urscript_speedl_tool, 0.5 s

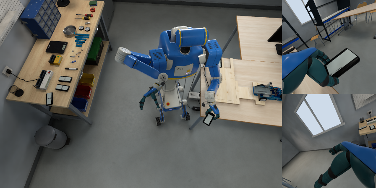R 3 1087 401, 6 35 -94, -99 12 -2, 96, tips 15 -12 123, 21 106 124, 4 106 125. L 538 1465 449, -19 95 -25, -80 0 60, 60, tips 15 -11 124, 20 -85 125, 4 -86 125. Base. Camera 1618, -5 91 42, 100 5 0

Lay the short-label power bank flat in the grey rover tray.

speedl(in_tool([0.000, -0.001, 0.000, 0.00, 0.00, 0.00]), a=5) # right
rq_move(0) # right
set_thumb([0.000, 0.000, 0.000]) # right
set_index([0.000, 0.000, 0.000]) # right
set_middle([0.000, 0.000, 0.000]) # right
speedl(in_tool([-0.157, -0.101, -0.073, 0.22, -0.01, -0.65]), a=5) # left
rq_move(135) # left
set_thumb([0.000, 0.000, 0.000]) # left
set_index([0.000, 0.000, 0.000]) # left
set_middle([0.000, 0.000, 0.000]) # left
set_base([0.000, 0.000, 0.000])
